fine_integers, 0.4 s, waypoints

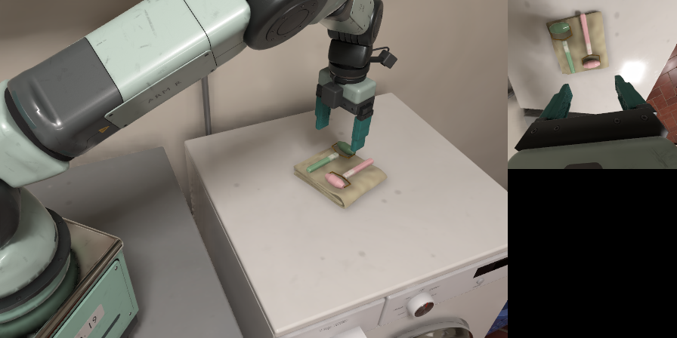R 530 -304 163, 0 -1 -100, -46 -89 1, 80. Camera -203 -438 701, 70 30 -66, 39 -92 0
53028,-30410,16338,30454,-7418,32,7987

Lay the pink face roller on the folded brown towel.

52862,-30334,16581,30506,-7437,-20,7987
